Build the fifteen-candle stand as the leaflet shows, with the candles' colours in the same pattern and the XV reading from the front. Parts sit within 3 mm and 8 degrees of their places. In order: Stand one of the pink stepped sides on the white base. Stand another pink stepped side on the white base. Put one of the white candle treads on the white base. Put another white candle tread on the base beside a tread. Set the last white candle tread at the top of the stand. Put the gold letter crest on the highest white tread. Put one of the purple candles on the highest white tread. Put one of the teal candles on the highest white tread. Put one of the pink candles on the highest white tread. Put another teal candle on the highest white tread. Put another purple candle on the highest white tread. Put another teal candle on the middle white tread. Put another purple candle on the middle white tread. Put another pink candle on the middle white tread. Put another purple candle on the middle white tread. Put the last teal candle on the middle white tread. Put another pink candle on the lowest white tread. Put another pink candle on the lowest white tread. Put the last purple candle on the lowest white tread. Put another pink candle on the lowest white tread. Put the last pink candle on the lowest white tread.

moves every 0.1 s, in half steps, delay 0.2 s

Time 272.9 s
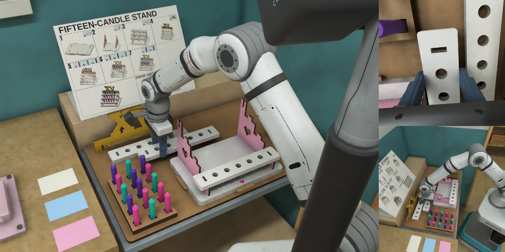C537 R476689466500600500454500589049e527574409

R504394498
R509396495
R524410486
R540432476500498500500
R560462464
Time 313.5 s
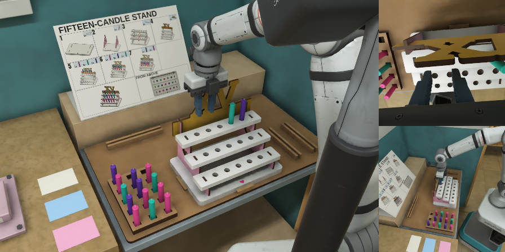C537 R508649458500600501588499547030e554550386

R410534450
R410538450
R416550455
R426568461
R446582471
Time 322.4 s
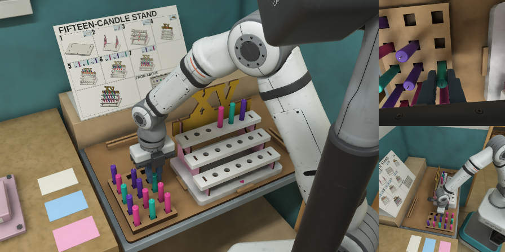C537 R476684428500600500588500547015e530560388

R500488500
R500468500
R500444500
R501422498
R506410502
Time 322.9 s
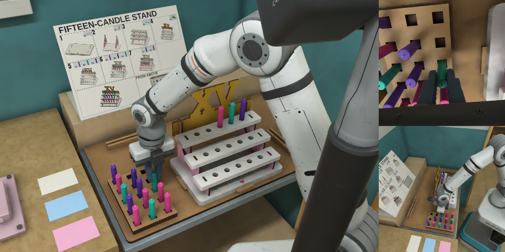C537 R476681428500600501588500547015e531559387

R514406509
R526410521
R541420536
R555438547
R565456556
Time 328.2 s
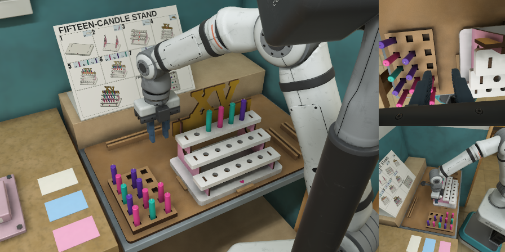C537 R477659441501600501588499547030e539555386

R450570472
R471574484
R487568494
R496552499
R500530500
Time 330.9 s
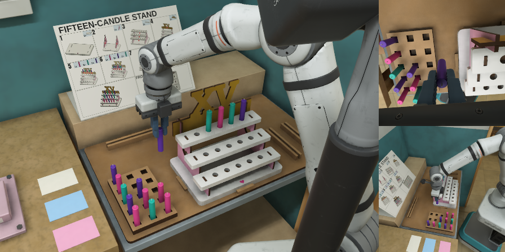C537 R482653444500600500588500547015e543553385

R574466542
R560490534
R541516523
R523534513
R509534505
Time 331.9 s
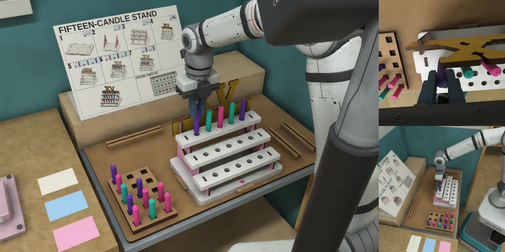C537 R505649457500600500588500547015e553551386

R503510500
R503512500
R500510500
R500510500
R500510500
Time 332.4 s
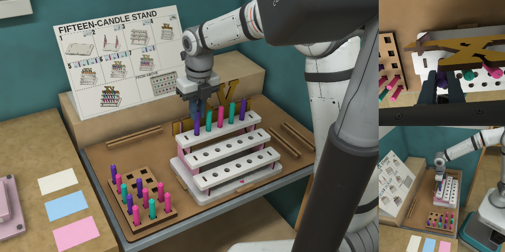C537 R505651457500600500588500547015e553551387

R500510500
R500510500
R500508500
hold
hold
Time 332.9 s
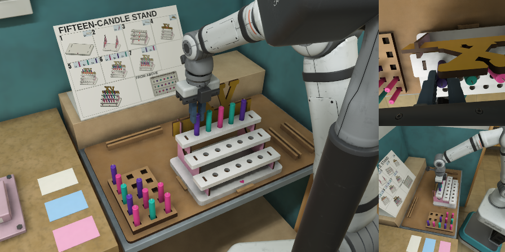C537 R505654457500600500588500547015e552551388

R500502500500500500515
hold
hold
hold
R500486500
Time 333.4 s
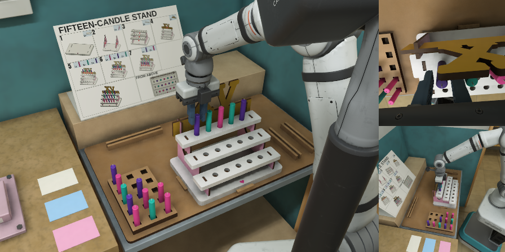C537 R505654457500600500588500547029e552552388

R500464500
R498450493
R493448487
R483464470
R472490452
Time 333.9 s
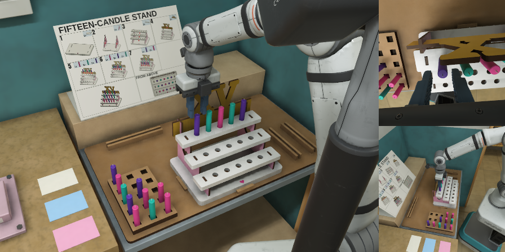C537 R505646456500600500588500547030e554550386

R464518437
R458538427
R455550422
R455554422
R455556422
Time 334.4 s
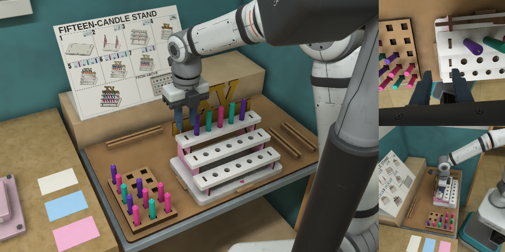C537 R495650439500600501588499547030e553548378

R455556422
R455554422
R455554422
R457554423
R458556427
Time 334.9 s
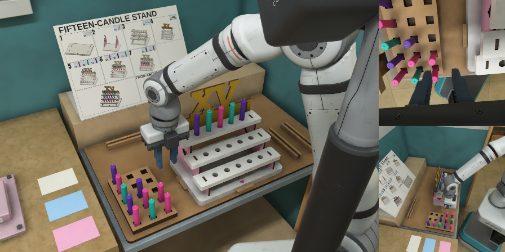C537 R483665417501600501588499547030e545550375

R469556444
R481554466
R491550485
R495544496
R497530500
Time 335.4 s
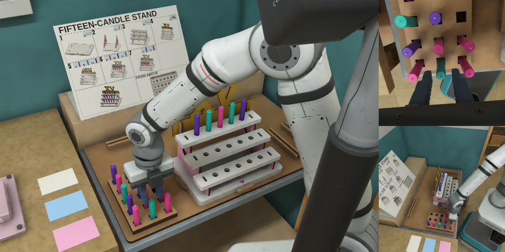C537 R476679404500600501588499547030e536553374

R500514500
hold
hold
hold
R500498500500500500471
hold
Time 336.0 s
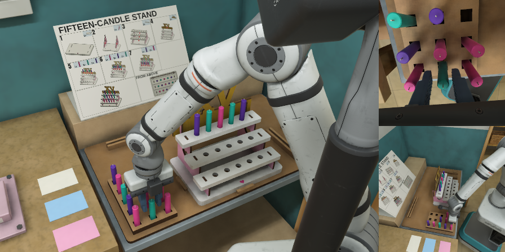C537 R475685404500600500588500547030e531556376

hold
hold
hold
hold
R500488500
R500464500
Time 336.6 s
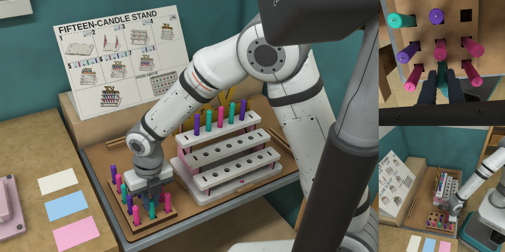C537 R475684404500600501588500547015e532555376

R503438503
R511414506
R523408516
R540418533
R556440548
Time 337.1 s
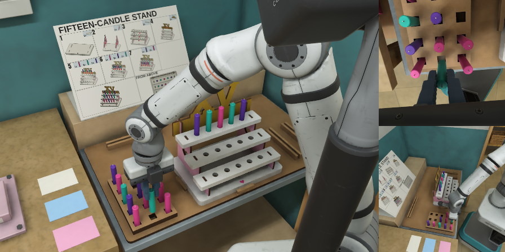C537 R476672405500600501588500547015e540551373

R572462561
R581480566
R585490569
R584494571
R584496571
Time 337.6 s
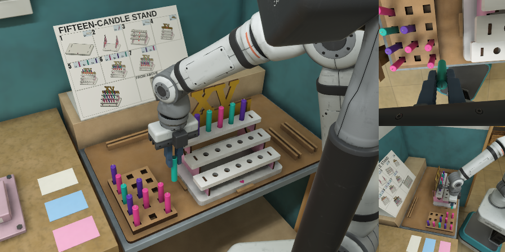C537 R492657418499600500588500547015e555546370

R585496569
R585496569
R584496571
R584496571
R584494571
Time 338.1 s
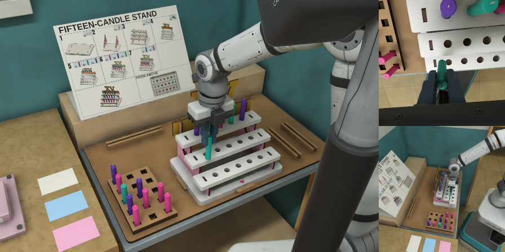C537 R515655438499600500588501547015e561546373

R584494571
R582498570
R576502565
R559510551
R536522532
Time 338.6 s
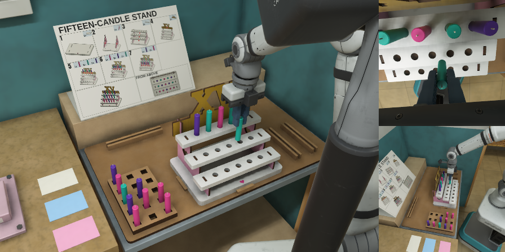C537 R540654458499600500588501547015e566547383

R516524515
hold
R502502501
hold
R500500500
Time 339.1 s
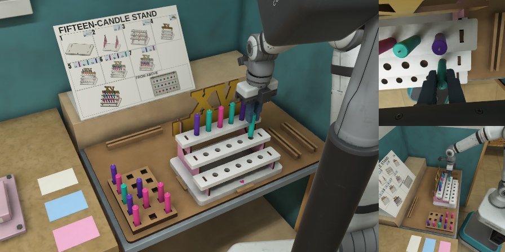C537 R547658464500600500588500547015e566549387

R501502498
hold
R503504500
R503506500
R500508500
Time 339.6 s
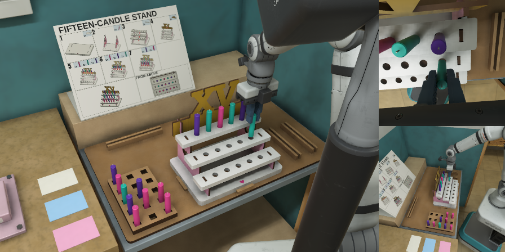C537 R547658464500600500588500547015e567549387

R500508500
R500510500
R500510500
R500510500
R500512500
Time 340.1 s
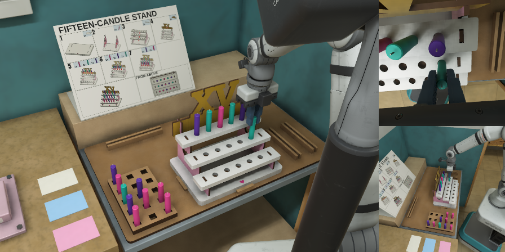C537 R547661464500600500588500547015e566549388

R500510500
hold
hold
R500502500500500500515
hold
hold
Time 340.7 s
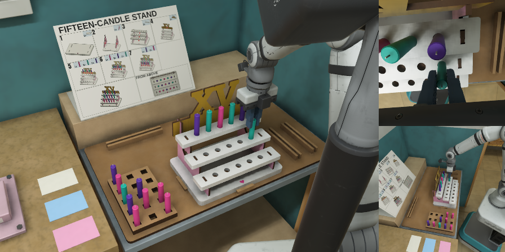C537 R547663464500600500588500547015e566550390

hold
hold
hold
R500488500
R500466500
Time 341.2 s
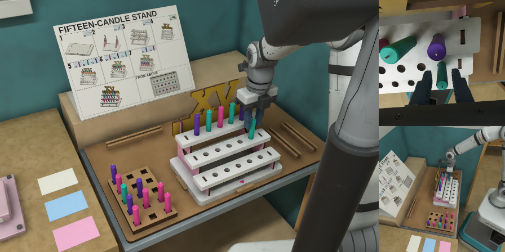C537 R547663464500600500588500547030e566550390

R494454495
R483456489
R462470480
R437490469
R419506460
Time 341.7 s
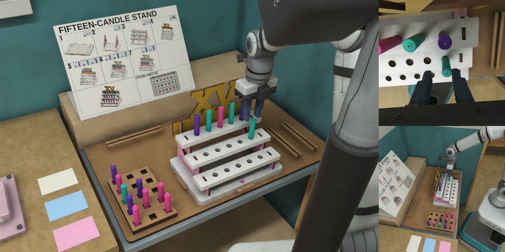C537 R545654463500600501588500547030e567548385

R412518456
R410524455
R409528454
R409528454
R409528454
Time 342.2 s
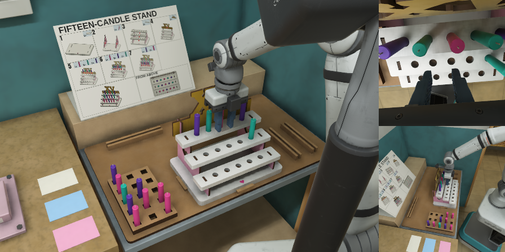C537 R520658450501600501588499547030e559548382

R409528454
R409528454
R409526454
R409526454
R409528454
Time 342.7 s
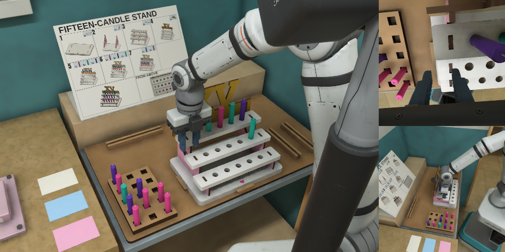C537 R497665439501600501588499547030e550550383

R409528454
R410528455
R418530459
R437534469
R463540483
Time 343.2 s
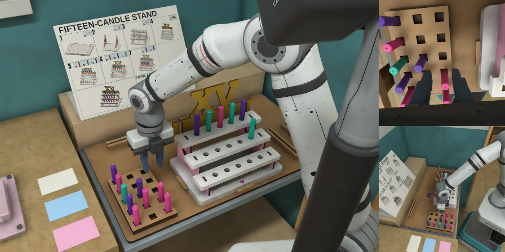C537 R473673426501600501588499547030e535556383

R484542492
R496542499
R500532500
hold
hold
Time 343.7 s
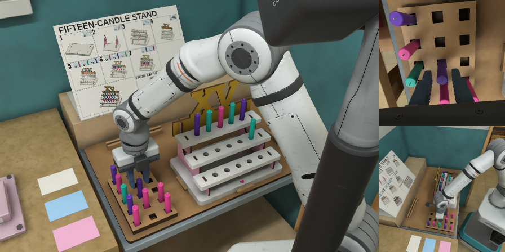C537 R466683422500600500588499547030e526561385

R500498500
hold
R500500500500500500471
hold
hold
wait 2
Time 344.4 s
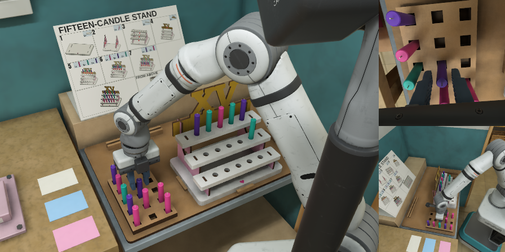C537 R466684422500600500588500547024e525562386

hold
R500486500
R500464500
R504438501
R510414503
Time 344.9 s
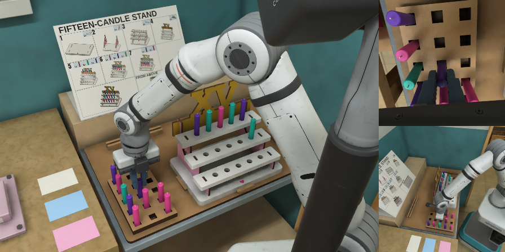C537 R466683422500600500588500547015e525562385

R527408511
R546418522
R567438534
R585462541
R594480546
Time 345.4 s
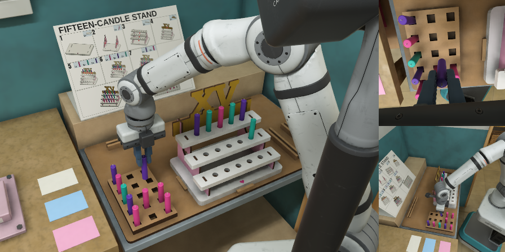C537 R471662425500600501588500547015e537554380

R597488548
R599492550
R599494550
R597494548
R597494548
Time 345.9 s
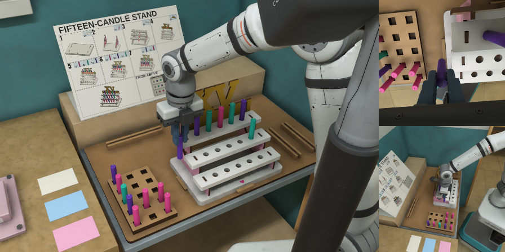C537 R496656438500600500588500547015e552549379

R599494550
R599494550
R596496547
R588500544
R569508536
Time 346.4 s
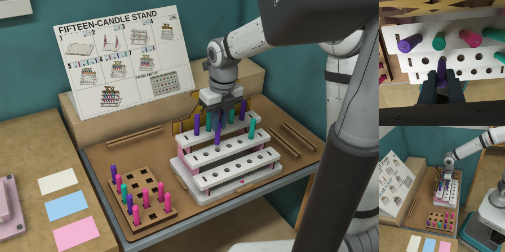C537 R526654452499600500588501547015e563547380

R542522521
R520522511
R507512503
hold
hold
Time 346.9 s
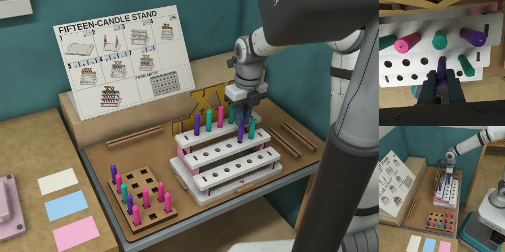C537 R539657459500600500588500547015e565548384

hold
R499506502
R500512500
R500512500
R500510500
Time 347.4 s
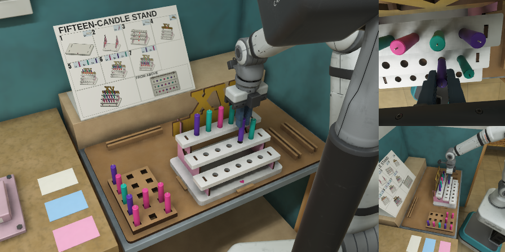C537 R539659459500600500588500547015e565548384

R500508500
R500510500
R500512500
R500512500
hold
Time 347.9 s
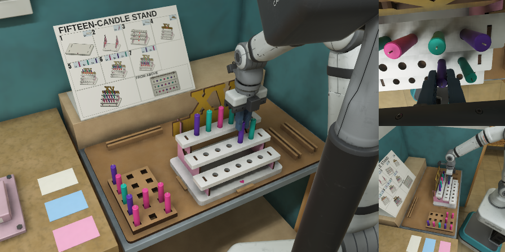C537 R539662459500600500588500547015e564549386

hold
R500502500500500500515
hold
hold
hold
hold
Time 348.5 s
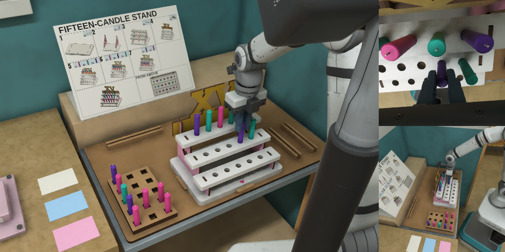C537 R539663459500600500588500547020e564549387

hold
R500496500
R500478500
R498458499
R489454491
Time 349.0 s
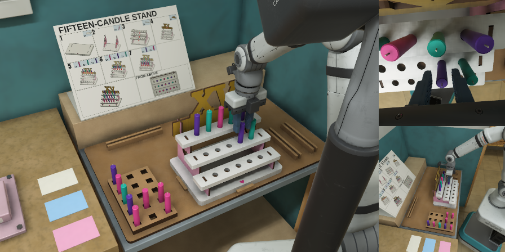C537 R539662459500600500588500547030e564549387

R474464481
R452486466
R433506453
R421522446
R416532445
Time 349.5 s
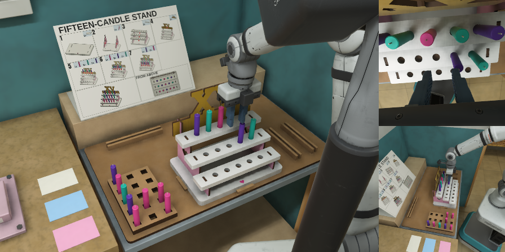C537 R531654454500600501588500547030e564547380

R416536442
R415536443
R414536441
R414536441
R415536443
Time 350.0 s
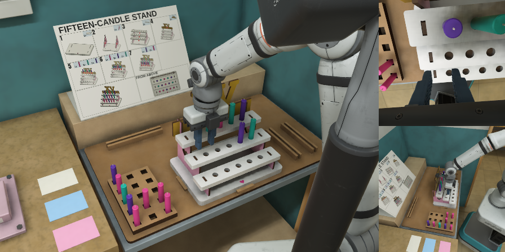C537 R508663438501600501588499547030e556548379

R416536445
R418538446
R428540449
R450544467
R473546483
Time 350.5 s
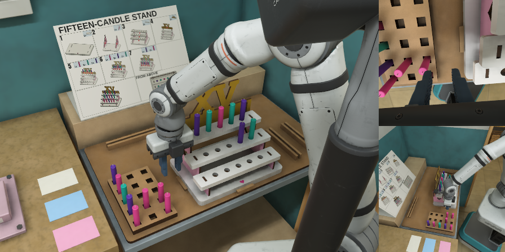C537 R486673422501600501588499547030e543551379

R489546494
R498540499
R500524500
hold
hold
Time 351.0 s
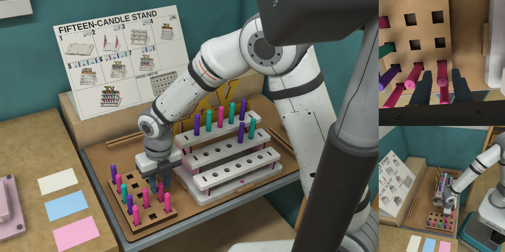C537 R481684419500600500588499547030e534556382

hold
R500500500500500500471
hold
hold
hold
hold
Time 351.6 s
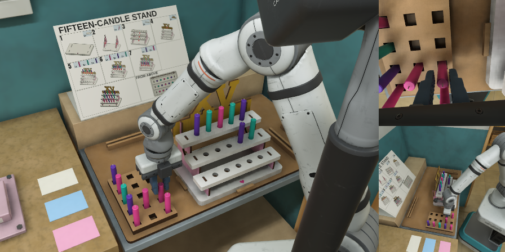C537 R481684419500600500588500547017e533556383

hold
R500496500
R500478500
R502456501
R506432502
R511416506
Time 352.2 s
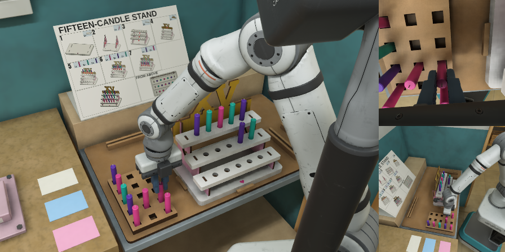C537 R481683419500600500588500547015e534556382

R523414516
R540424527
R557442541
R570462550
R578478556
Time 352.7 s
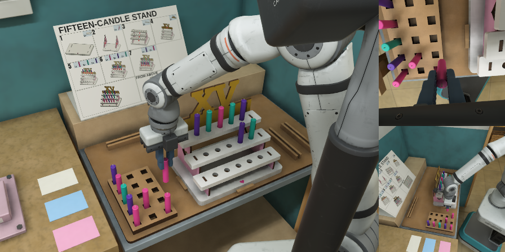C537 R487661423500600500588500547015e550548375

R581488558
R581492558
R581492558
R581492558
R581494558
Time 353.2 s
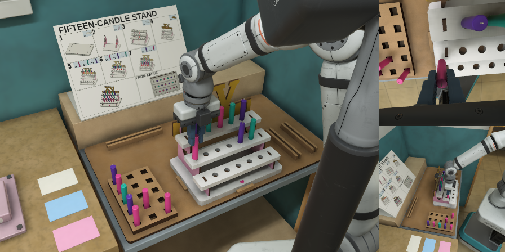C537 R506656437500600500588500547015e557547376

R575498553
R563504546
R542516531
R522524518
R508516506
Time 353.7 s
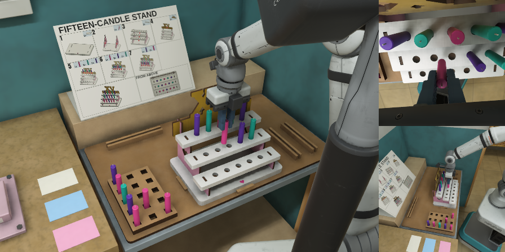C537 R527655452500600500588500547015e562547380

hold
R500500500
hold
hold
R501504498
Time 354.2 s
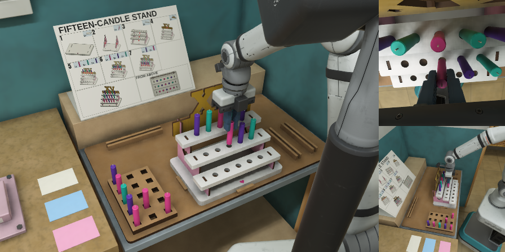C537 R530658454500600500588500547015e562548382

R501510498
R500512500
R500510500
R500508500
R500510500
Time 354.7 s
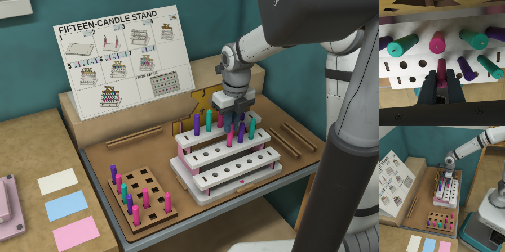C537 R530660454500600500588500547015e562548384

R500512500
R500512500
hold
hold
R500502500500500500515
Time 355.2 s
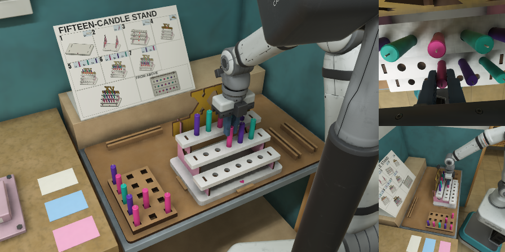C537 R530663454500600500588500547015e561549385

hold
hold
hold
hold
hold
R500494500
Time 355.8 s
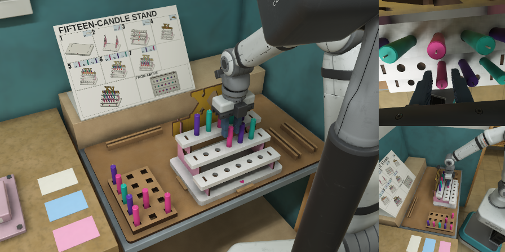C537 R530663454500600500588500547030e561549385

R498476499
R498458496
R489454491
R475462483
R451484468
